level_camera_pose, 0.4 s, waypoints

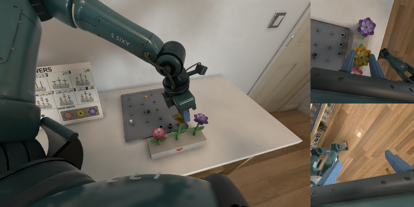R 575 209 -139, 0 100 0, 90 0 -44, 110. L 99 316 276, 31 95 6, 26 -2 -97, 35. Base. Head 26 44. Camera 1358, 0 70 72, 100 0 0
R644552215500600500590500456110 L525579319531595506526498403035 B500500500 E500500

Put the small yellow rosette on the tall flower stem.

L525579319531595506527498404049
